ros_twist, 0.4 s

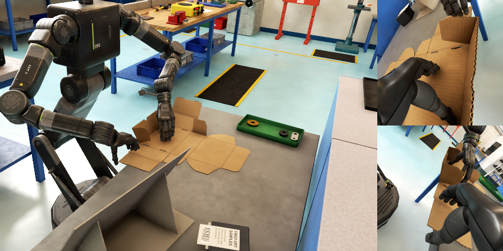R 329 -247 27, 1 20 -98, 2 98 20, 80, tips 15 0 124, 21 94 125, 5 94 125, -12 95 122, -27 95 107. L 368 11 14, 4 -4 -100, -56 83 -5, 96, tips 15 14 122, 21 -106 124, 4 -105 126, -13 -107 121, -28 -103 103. Base. Camera 983 -1222 776, -33 83 -46, 91 40 8

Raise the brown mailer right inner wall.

right_twist: {linear: {x: -0.003, y: 0.003, z: 0.000}, angular: {x: 0.00, y: 0.00, z: 0.00}}
right_gripper: {position: 0.080}
right_thumb: {thumb_x: 0.000, thumb_y: 0.000, thumb_z: 0.000}
right_index: {index_x: 0.000, index_y: 0.000, index_z: 0.000}
right_middle: {middle_x: 0.000, middle_y: 0.000, middle_z: 0.000}
right_ring: {ring_x: 0.000, ring_y: 0.000, ring_z: 0.000}
right_little: {little_x: 0.000, little_y: 0.000, little_z: 0.000}
left_twist: {linear: {x: 0.000, y: 0.000, z: 0.000}, angular: {x: 0.00, y: 0.00, z: 0.00}}
left_gripper: {position: 0.090}
left_thumb: {thumb_x: 0.000, thumb_y: -0.006, thumb_z: 0.000}
left_index: {index_x: 0.000, index_y: 0.000, index_z: 0.000}
left_middle: {middle_x: 0.000, middle_y: -0.003, middle_z: -0.001}
left_ring: {ring_x: 0.000, ring_y: 0.000, ring_z: 0.000}
left_little: {little_x: 0.000, little_y: 0.000, little_z: 0.000}
cmd_vel: {linear: {x: 0.000, y: 0.000}, angular: {z: 0.000}}
